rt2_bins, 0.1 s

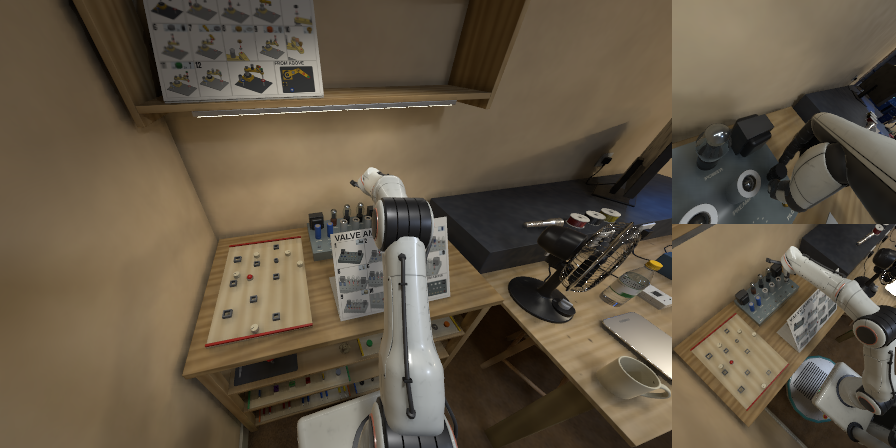R 770 -303 918, 0 0 -100, 40 -92 0, 15, tips 24 40 177, 22 91 179, 10 63 99, -14 59 88, -31 58 80. Base. Camera 26 132 1545, 77 -21 -61, -27 -96 0

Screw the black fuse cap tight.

0 128 128 128 128 128 128 234 122 132 128 133 125 128 128 128 128 128 128 128 128 128 128 128 128 128
